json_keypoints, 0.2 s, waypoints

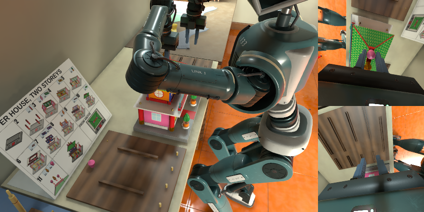R 402 -189 200, 0 0 -100, -98 -20 0, 30. L 372 163 268, 0 1 -100, 98 20 0, 27. Base. Camera -12 853 749, 38 -66 -65, -87 -49 0
{"right": {"points": [402.2, -188.7, 320.2, 427.1, -183.9, 200.2, 377.8, -194.2, 200.1]}, "left": {"points": [372.0, 161.5, 388.2, 395.3, 167.5, 268.4, 349.4, 158.1, 268.1]}, "base": [0.0, 0.0, 0.000]}

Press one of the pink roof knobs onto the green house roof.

{"left": {"points": [372.4, 161.8, 387.3, 401.8, 169.0, 267.5, 343.5, 156.9, 267.2]}, "base": [0.0, 0.1, 0.000]}
